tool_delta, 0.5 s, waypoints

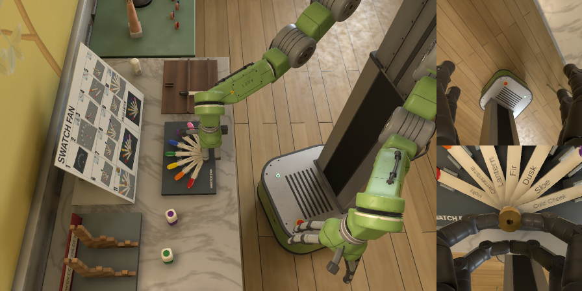R -9 1060 607, 0 100 1, -12 -1 99, 20, tips 18 -17 130, 18 19 130, -18 6 130, -18 -6 130. L 256 884 234, -16 99 -4, -83 -12 55, 126, tips 18 74 147, 18 -74 147, -18 -74 147, -18 74 147. Base. Camera 1898, 1 86 51, 100 -2 0

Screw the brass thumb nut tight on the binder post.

R511484500500500625485t500507497i500488495m500491494r500509494 L500500500 B500500500
